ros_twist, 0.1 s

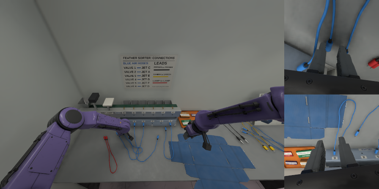R 427 -275 243, 17 3 -99, -18 98 0, 30. L 568 166 35, 30 22 -93, -58 81 1, 25. Base. Head 0 38. Camera 137 0 785, 79 0 -62, 0 -100 0

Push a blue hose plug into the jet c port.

right_twist: {linear: {x: 0.000, y: 0.000, z: 0.000}, angular: {x: 0.00, y: 0.00, z: 0.00}}
right_gripper: {position: 0.030}
left_twist: {linear: {x: 0.000, y: 0.000, z: 0.000}, angular: {x: 0.00, y: 0.00, z: 0.00}}
left_gripper: {position: 0.025}
cmd_vel: {linear: {x: 0.000, y: 0.000}, angular: {z: 0.00}}
head: {pan: 0.00, tilt: 0.00}
